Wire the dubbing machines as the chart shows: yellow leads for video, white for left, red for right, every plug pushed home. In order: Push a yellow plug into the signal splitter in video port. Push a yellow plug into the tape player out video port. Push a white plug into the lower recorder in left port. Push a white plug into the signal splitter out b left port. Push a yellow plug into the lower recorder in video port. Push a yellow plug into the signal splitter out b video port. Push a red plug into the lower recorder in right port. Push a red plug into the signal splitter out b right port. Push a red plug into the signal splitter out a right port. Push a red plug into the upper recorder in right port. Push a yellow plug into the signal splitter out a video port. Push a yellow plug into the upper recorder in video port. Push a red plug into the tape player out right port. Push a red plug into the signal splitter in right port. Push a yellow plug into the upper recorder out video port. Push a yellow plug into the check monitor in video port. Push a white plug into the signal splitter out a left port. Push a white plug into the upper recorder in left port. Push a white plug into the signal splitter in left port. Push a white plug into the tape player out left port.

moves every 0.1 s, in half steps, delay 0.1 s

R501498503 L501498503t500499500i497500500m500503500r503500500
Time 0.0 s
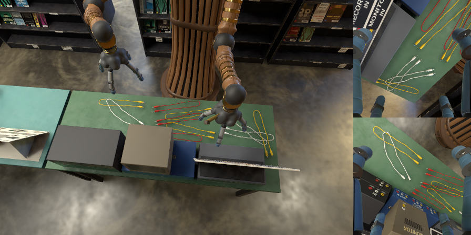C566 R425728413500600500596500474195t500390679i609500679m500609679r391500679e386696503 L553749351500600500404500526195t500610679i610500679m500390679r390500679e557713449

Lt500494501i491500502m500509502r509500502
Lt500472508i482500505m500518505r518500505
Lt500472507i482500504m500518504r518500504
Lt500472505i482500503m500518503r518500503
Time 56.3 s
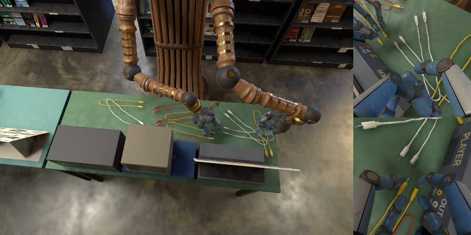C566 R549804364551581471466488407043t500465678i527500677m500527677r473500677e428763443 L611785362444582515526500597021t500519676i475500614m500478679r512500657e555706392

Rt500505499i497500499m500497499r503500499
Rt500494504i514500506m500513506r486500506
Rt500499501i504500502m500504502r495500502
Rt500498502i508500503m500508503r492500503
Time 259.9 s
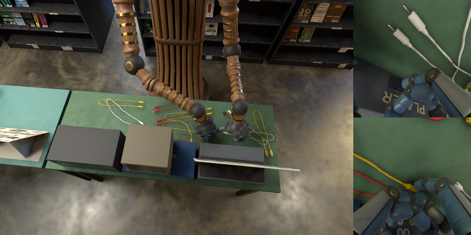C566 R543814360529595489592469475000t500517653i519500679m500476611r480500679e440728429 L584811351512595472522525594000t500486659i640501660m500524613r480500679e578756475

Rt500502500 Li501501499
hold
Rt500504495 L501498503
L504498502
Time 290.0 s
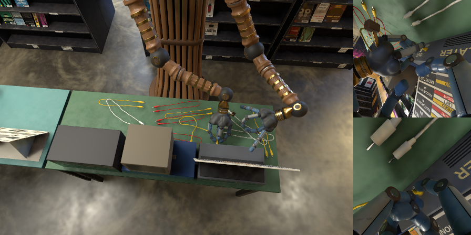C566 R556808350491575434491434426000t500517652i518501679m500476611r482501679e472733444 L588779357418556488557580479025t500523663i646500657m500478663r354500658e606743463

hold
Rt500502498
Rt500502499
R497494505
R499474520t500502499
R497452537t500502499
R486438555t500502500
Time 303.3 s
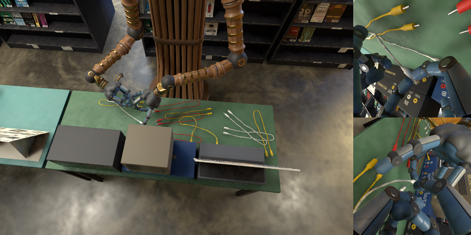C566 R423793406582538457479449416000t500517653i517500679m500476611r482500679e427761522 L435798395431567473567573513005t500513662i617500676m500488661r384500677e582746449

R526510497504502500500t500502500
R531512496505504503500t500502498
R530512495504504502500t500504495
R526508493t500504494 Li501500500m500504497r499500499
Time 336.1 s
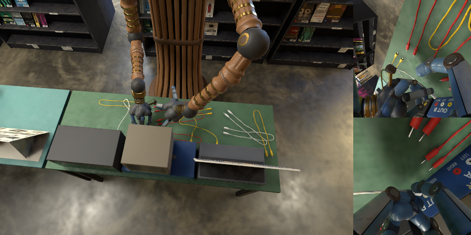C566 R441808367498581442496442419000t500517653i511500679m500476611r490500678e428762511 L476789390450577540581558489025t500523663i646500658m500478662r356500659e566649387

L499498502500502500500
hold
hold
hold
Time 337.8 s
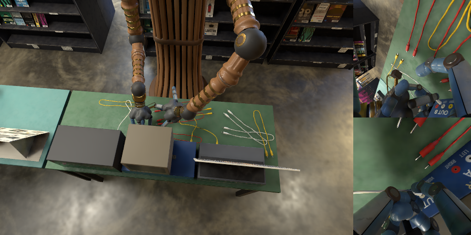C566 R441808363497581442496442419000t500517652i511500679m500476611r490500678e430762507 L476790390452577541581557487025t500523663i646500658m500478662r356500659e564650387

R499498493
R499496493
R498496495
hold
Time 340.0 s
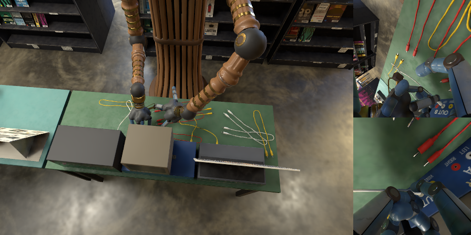C566 R441808361497581442496442419000t500516653i511498679m500476611r490498678e431762506 L476790390452577541581557487025t500523663i646500658m500478662r356500659e564650387

R499498493
R497498492
R497498492
R500496491
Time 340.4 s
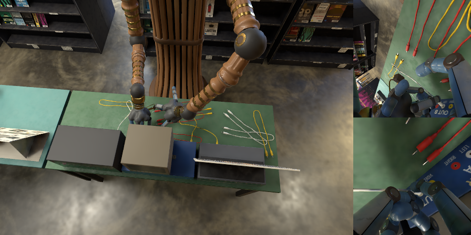C566 R440808360497581442496442419000t500517653i511497679m500476611r490497678e432762504 L476790390452577541581557487025t500523663i646500658m500478662r356500659e564650387

R500496491
R499496488
R499496488
R500496487t500502499i492507496r506507497
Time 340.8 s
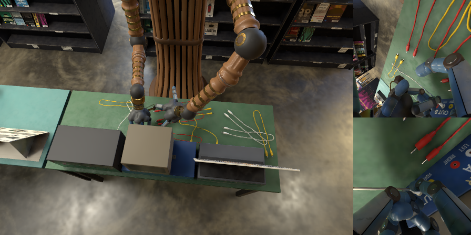C566 R440807359497582442496442419000t500517652i511494679m500476611r490494678e432762503 L476790390452577541581557487025t500523663i646500658m500478662r356500659e564650387

R498496486i488512492r510512494
Rt500502500i484511490r514511491
Ri484511490r516511490
Rt500502500i484511490r516511490
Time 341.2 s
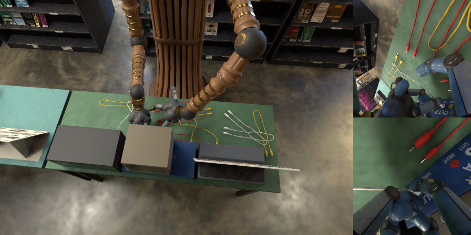C566 R440807358497582442496442418000t500516655i511496678m500476611r490496678e433761502 L476790390452577541581557487025t500523663i646500658m500478662r356500659e564650387

Rt500502498i484511490
hold
hold
R500496496
R500498500
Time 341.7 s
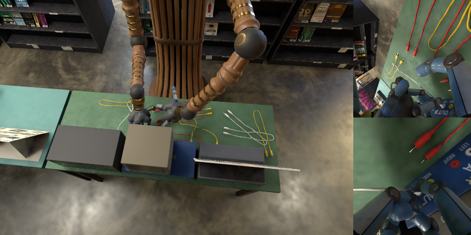C566 R440807358497582443496442418000t500516655i512497678m500476611r490497678e433761502 L476790390452577541581557487025t500523663i646500658m500478662r356500659e564650387

R501500503
R502502505
R503502508497500501500
R503500508
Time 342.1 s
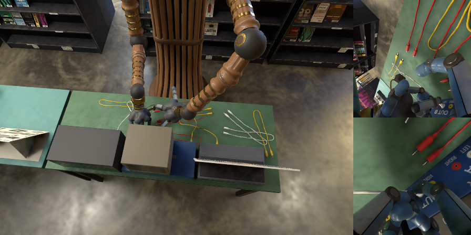C566 R440809359497581442496442419000t500516655i511503678m500476611r490503678e432762504 L476790390452577542581557487025t500523663i646500658m500478662r356500659e564650387

R502498505
hold
hold
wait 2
R501496503
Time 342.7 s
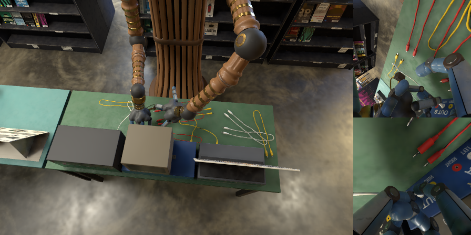C566 R440809360497581442496442419000t500516655i511506678m500476611r490506678e432762505 L476790390452577541581557487025t500523663i646500658m500478662r356500659e564650387

hold
R502496505
hold
R501496503t500504494i492491496r506492497
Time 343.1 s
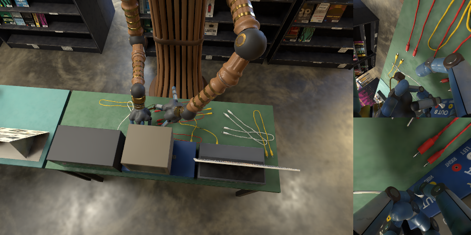C566 R441809360497581442496442419000t500515656i511507678m500476611r490506678e431762505 L476790390452577542581557487025t500523663i646500658m500478662r356500659e564650387

Rt500504495i504496500r493496501
Ri507498501r493498501
Ri507504501r493504501
Ri506503501r493503500
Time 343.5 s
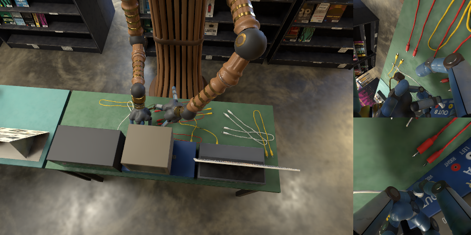C566 R441808360497581441496441419000t500517653i515503678m500476611r485503679e431762505 L476790390452577541581557487025t500523663i646500658m500478662r356500659e564650387

Rt500502498i501499500r498499500
Rt500502499i499496500r500496500
Rr502496500
Rt500502500i499498500
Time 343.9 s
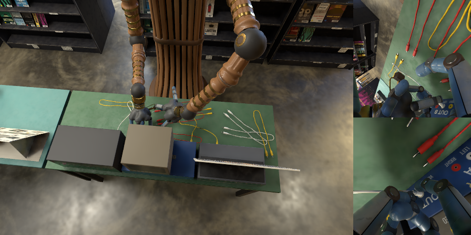C566 R441808360497581441496441419000t500517654i518502679m500476611r481502679e431762505 L476790390452577542581557487025t500523663i646500658m500478662r356500659e564650387

Rt500502500i500499500
Rt500502498i500499500
Rt500504495
Rt500504494
Rt500504495r500499500
Rt500503496
hold
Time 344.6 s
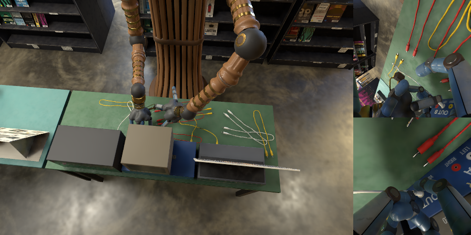C566 R441808360497581441496441419000t500517652i517500679m500476611r483500679e431762505 L476790390452577542581557487025t500523663i646500658m500478662r356500659e564650387

hold
R499500502
Rt500502499
hold
Rt500502499
Rt500502499
R499486511t500502500
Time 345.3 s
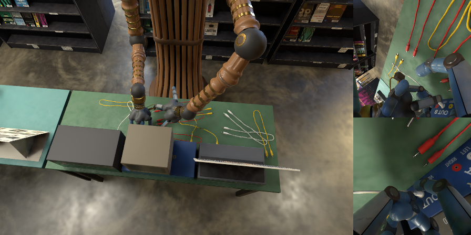C566 R441809360497581441496441419000t500517653i517500679m500475611r483500679e431762505 L476790390452577542581557487025t500523663i646500658m500478662r356500659e564650387

R498464526500498496500t500502500
R499462529
R499480515499498497500t500504495 Le517520502
Le530530504
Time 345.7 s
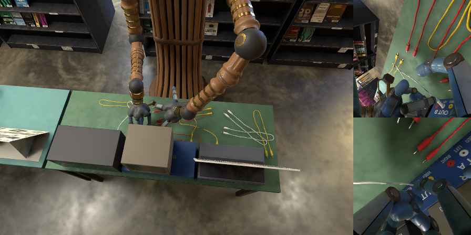C566 R440803365499581441496441419000t500515656i517500679m500476611r483500679e430762509 L476790390452577542581557487025t500523663i646500658m500478662r356500659e564650387

Rt500504494e502502492 Le531530504
Le527530504
Le530532506
Le532530507
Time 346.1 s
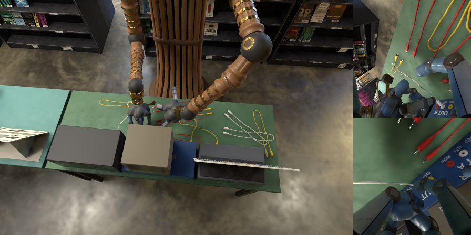C566 R440803364500581441496441419000t500517652i517500679m500476611r483500679e429762509 L476790390452577542581557487025t500523663i646500658m500478662r356500659e571655388

Le530534508
Rt500502499 Le527534509
R501498503 Le527534509
Rt500502499 Le526538511
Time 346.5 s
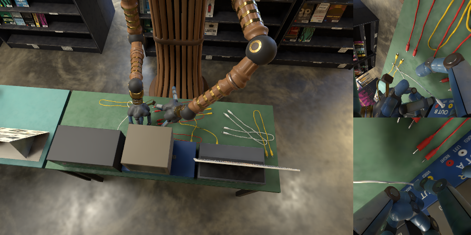C566 R440803364500581441496441419000t500517653i517500679m500476611r483500679e429762509 L476790390452577542581557487025t500523663i646500658m500478662r356500659e578661390

Rt500502499 Le528538512
Rt500502500 Le527540513
Rt500502500 Le526544515
Rt500502498 Le525544517
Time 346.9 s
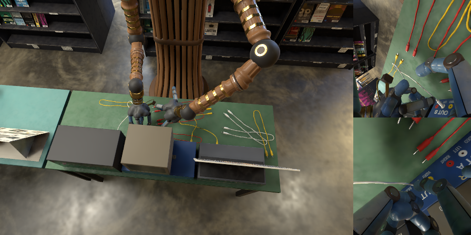C566 R440803364500581441496441419000t500516655i517500679m500476611r483500679e429762509 L476790390452577542581557487025t500523663i646500658m500478662r356500659e584668393

Rt500504495 Le522546518
Rt500504494 Le522546518
Rt500504495 Le521548520
Rt500503496 Le520552523
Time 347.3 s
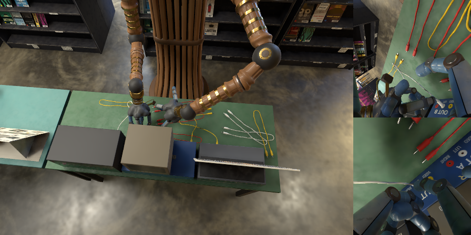C566 R440803365500581441496441419000t500517653i517500679m500476611r483500679e429762509 L476790390452577542581557487025t500523663i646500658m500478662r356500659e590677396

Le517552524
Le514554525
Le512554526
Rt500502499 Le509554527
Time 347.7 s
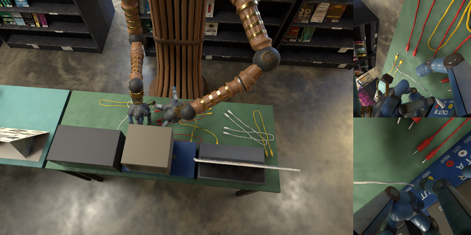C566 R440803365500581441496441419000t500517652i517500679m500476611r483500679e429762509 L476790390452577542581557487025t500523663i646500658m500478662r356500659e594688402

Le505556530
Rt500502499 Le504556531
Rt500502499 Le500556531
Rt500502500 Le497556532
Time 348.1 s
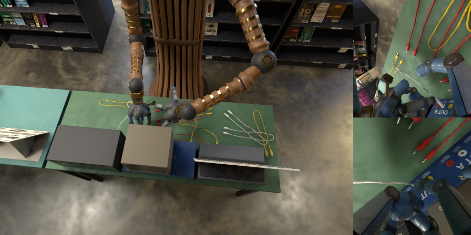C566 R440803364500581441496441419000t500517653i517500679m500475611r483500679e429762509 L476790390452577542581558487025t500523663i646500658m500478662r356500659e597700408

Rt500502500 Le495554533
Le490554533
Rt500504495 Le487554534
L498500504500500500500e485552535
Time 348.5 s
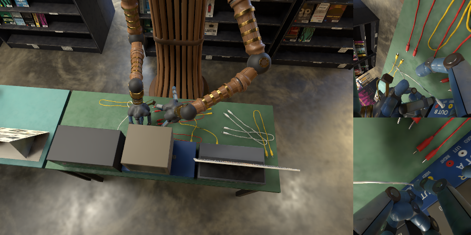C566 R440803365500581441496441419000t500515656i517500679m500476611r483500679e429762509 L476790390452577542581558488025t500523663i646500658m500478662r356500659e596712416

Rt500504494 Le480552535
L499498502e478550536
Le474548534
Le472544533
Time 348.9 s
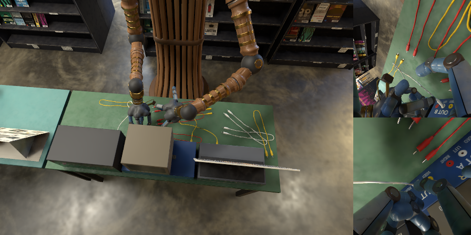C566 R440803364500581441496441419000t500517652i517500679m500476611r483500679e429762509 L476789390451577542581558488025t500523663i646500658m500478662r356500659e593724424

Le470542532
Rt500502499 Le468540533
Le464540531
Rt500502499 Le463536529
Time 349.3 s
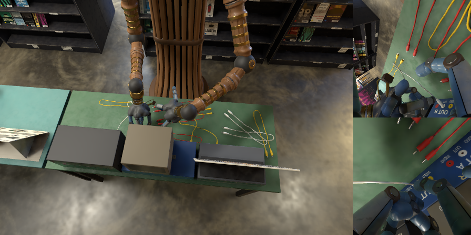C566 R440803364500581441496441419000t500517653i517500679m500476611r483500679e429762509 L476789390451577542581558488025t500523663i646500658m500478662r356500659e587734432

Rt500502499 Le463532529
Rt500502500 Le462530528
R497494510499500497500t500502500 L497500505499498497500e464526527
R485474539499496488500t500502498 L495500511500490496500
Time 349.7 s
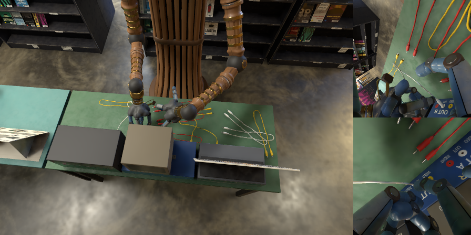C566 R440803365500581441496441419000t500516655i517500679m500476611r483500679e429762509 L476790390451577542581558488025t500523663i646500658m500478662r356500659e579742439

R470454570501490480500t500504495 L491498518500482491500
R455450585500488478500t500504494 L489496526500474487500
R449456584499488475500t500504495 L486496529501470485500
R445464580499488475500t500503496 L484498528502470483500
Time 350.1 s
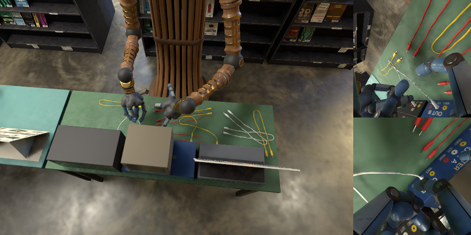C566 R434794379515580442493442419000t500517653i517500679m500476611r483500679e424761520 L474790394451580534586551502025t500523663i646500658m500478662r356500659e576746447

R445468575500486473500 L483498525502470483500
R445476566501484471500 L483500525501468485500
R445480560500484469500 L481500524503468486500
R445482560500484469500t500502499 L481498524503470486500
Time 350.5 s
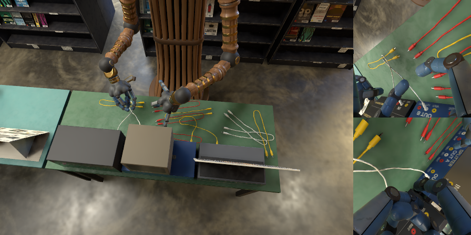C566 R422787395537575444490444418000t500517652i517500679m500476611r483500679e420759532 L471790398454586524588540524025t500523663i646500658m500478662r356500659e573751455

R444482559500484469500 L479496523501470485500
R443484556498484468500t500502499 L478498522501470485500e470512519
R445484551499486470500t500502499 L478498518501472485500e461514521
R460490536500490478500t500502500 L481496511500480491500e457514523
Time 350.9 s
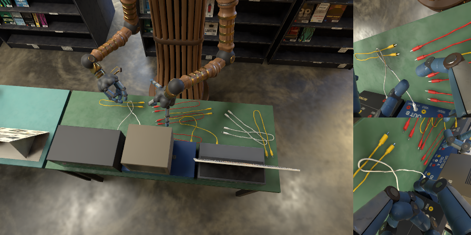C566 R410783407559563449486446417000t500517653i517500679m500475611r483500679e421759532 L466790402460590515584530545025t500523663i646500658m500478662r356500659e568754461

R477496520500492487500t500502500 L488496505498488495500e458512526
R485498513500494491500 L496500507500492496500e461510530
R484496514502494492500t500504495 L496500509500492496500e461510530
R484496514502496492500 L493496505499492497500e458508526
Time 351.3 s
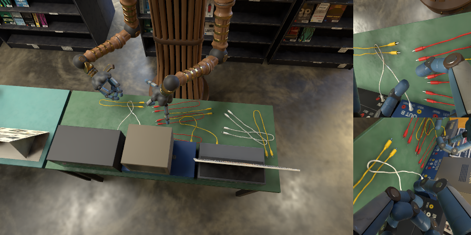C566 R405782412568556452485447416000t500515656i517500679m500476611r483500679e421760527 L463789404463592512581526554025t500523663i646500658m500478662r356500659e558757467

R485498513500496491500t500504494 L493496505500492496500e461508525
R485498513499496493500 L498502508500492496500e464506527
R489498513500496496500 L499502506500492496500e470504523
R493498510500496496500 L496496500497494496500e475502514
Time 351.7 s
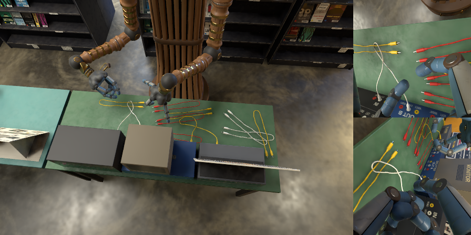C566 R401782415572552454484448416000t500517652i517500679m500476611r483500679e422761521 L462789405465593510578523559025t500523663i646500658m500478662r356500659e550759473

R495496506500498496500 L493494501498496499500e478500509
R495496506502498496500t500502499 L496496503499496497500e479500510
R496498507501498498500 L498500504499494497500e479502512
R495498506499498497500t500502499 L499502506501494498500e482502513
